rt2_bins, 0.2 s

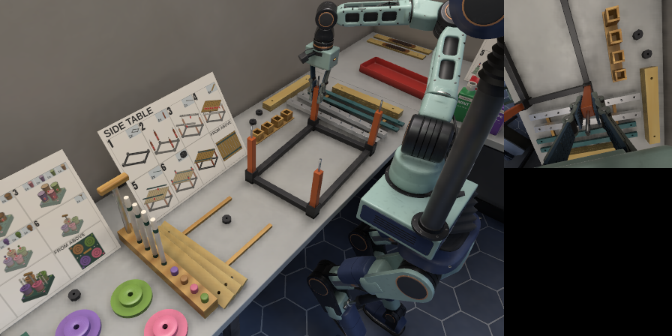R 455 -134 142, 0 0 -100, 100 5 0, 19. Base. Camera -172 908 880, 49 -55 -67, -75 -67 0

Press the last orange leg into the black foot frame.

0 128 128 124 128 128 128 254 128 128 128
